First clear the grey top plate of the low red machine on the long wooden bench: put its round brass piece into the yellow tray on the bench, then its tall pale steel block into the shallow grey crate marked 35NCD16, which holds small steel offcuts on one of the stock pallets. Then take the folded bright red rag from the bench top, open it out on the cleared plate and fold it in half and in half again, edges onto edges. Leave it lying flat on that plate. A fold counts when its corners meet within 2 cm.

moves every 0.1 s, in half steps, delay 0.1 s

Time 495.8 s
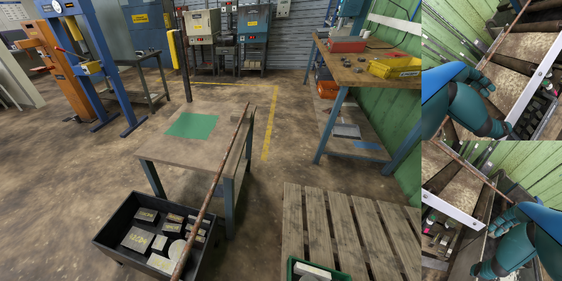C537 R198582020497600495583500445065t515506625i522587625m504587625e099529009 L265581105501600501422501563061t515491624i521415626m504415625e270535202

B472504511
R494492509 L495494510499500498500 B463506514
B456507517
B449508520
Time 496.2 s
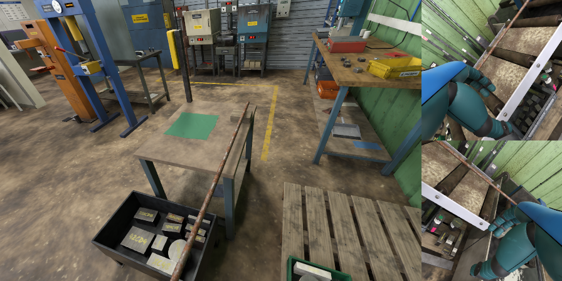C537 R193582032497600495585500448065t515506625i521587625m504587625e096529016 L258581119502600501420501560061t515491624i521415626m504415625e260535214

B443508523
B438509525
B435509526
B431510527
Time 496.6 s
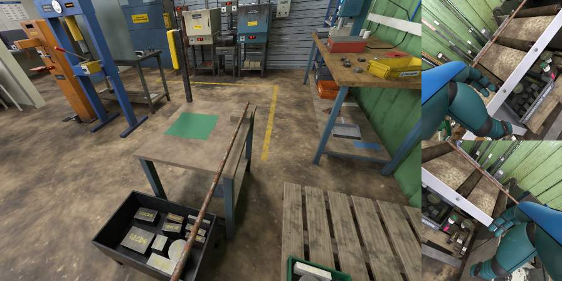C537 R184582054497600495589500454065t515506625i522587625m504587625e088529030 L242581145502600501416501554061t515491624i521415626m504415625e239535239

B429510528
B427510529
B428509528
B430509527
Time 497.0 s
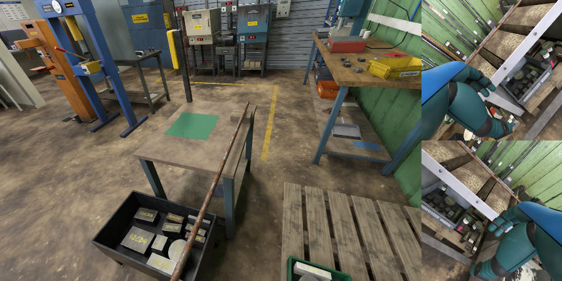C537 R170582079498600494592500461065t515506625i522587625m504587625e077529048 L221581176502600501412501547061t515491624i521415626m504415625e210535268

B432510527
B435510526
B440509524
B445508522
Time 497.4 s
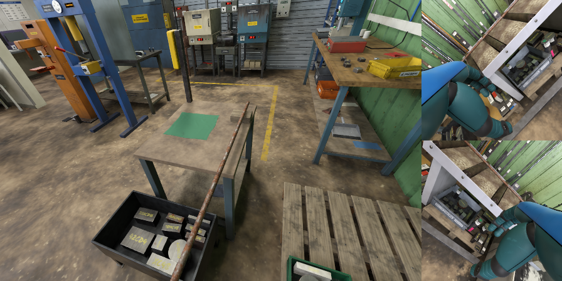C537 R154582102498600494595500469065t515506625i522587625m504587625e065529063 L198581202502600501408501540061t515491624i521415626m504415625e180535294

B451507519
B458506517
L500498496 B466505514
B475504510
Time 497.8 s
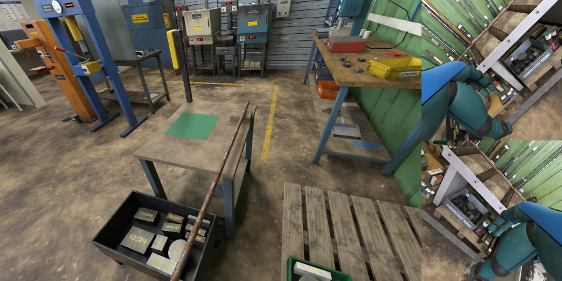C537 R143582117499600494597499474065t515506625i522587625m504587625e055529074 L181580220502600501406502535061t515491624i521415626m504415625e157535311

B483502506
B492501503
B497502501
B500506500
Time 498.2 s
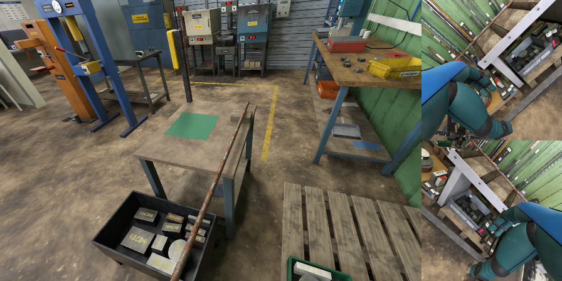C537 R139582122499600494597499475065t515506625i522587625m504587625e051529078 L175581224502600501406501533061t515491624i521415626m504415625e148535317

B500511500
B500516500
B500521500
B500527500
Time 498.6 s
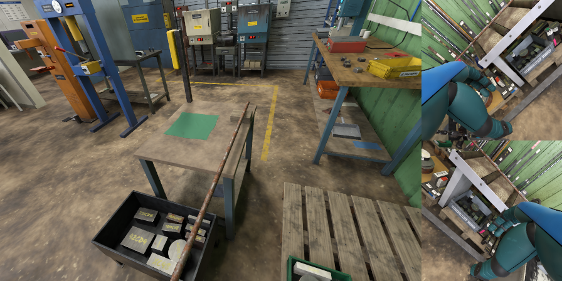C537 R141582125499600495597500475065t515506625i522587625m504587625e052529082 L177580228502600502406501533061t515491624i521415626m504415625e149535321

B500532500
B499537500
B499540500
B499545499
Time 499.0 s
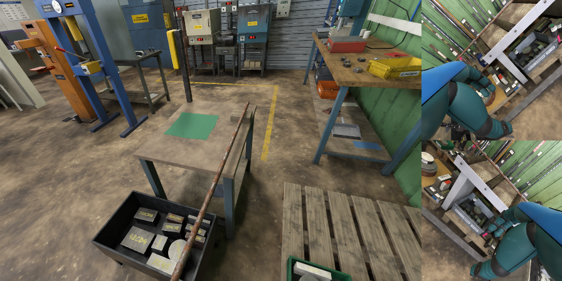C537 R146582139499600494597500476065t515506625i522587625m504587625e057529094 L182581242502600501406501533061t515491624i521415626m504415625e153535334

B499549499
B499554500
B499557500
B499561500
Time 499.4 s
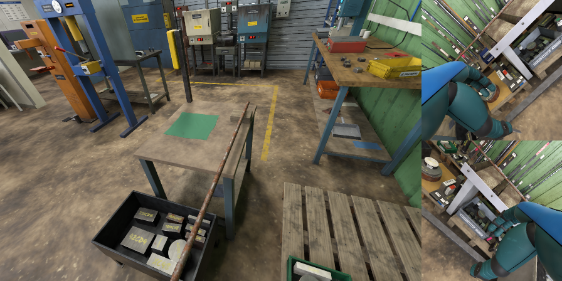C537 R153582159499600494597500475065t515506625i521587625m504587625e064529114 L189580262502600501406501533061t515491624i521415626m504415625e160535353

B499564500
B498567500
B498570500
B498572500
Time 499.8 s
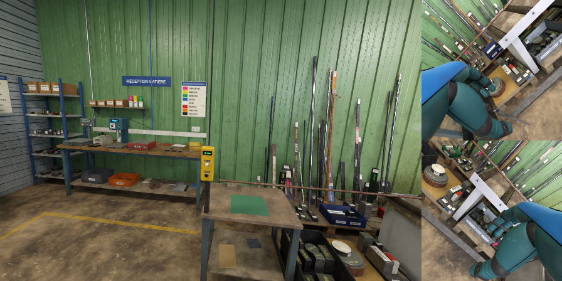C510 R974622383506600500502500600065t515506625i522587625m504587625e999568307 L865620395498600501489501401061t515491624i521415626m504415625e784575346

B499573500
B499574500
B499575500
B498576500
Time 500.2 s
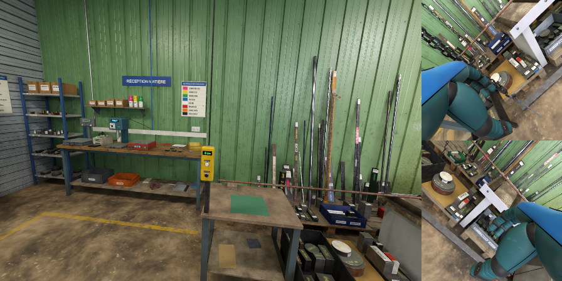C510 R942622387506600500502500600065t515506625i522587625m504587625e999568310 L834620399498600501489501401061t515491624i521415626m504415625e754575350

B498577500
B498578500
B499577500
B499577500
